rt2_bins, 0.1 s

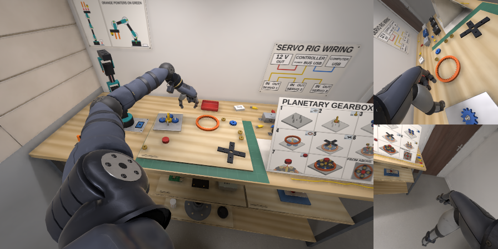R 388 -434 268, 0 0 -100, 100 0 0, 96, tips 15 -12 123, 21 106 124, 4 106 125, -13 107 122, -28 104 102. L 529 593 106, 7 13 -99, -82 58 2, 34, tips 15 -13 124, 15 -81 125, 6 -43 74, -10 -41 66, -21 -39 60. Base. Head 52 40. Camera 103 67 546, 47 60 -64, 79 -62 0

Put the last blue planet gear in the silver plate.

0 128 128 128 128 128 128 0 128 128 128 128 128 128 128 128 128 128 128 128 128 128 128 143 112 128 130 127 136 164 128 128 128 128 128 128 128 128 128 128 128 128 128 128 128 128 128 128 128 128
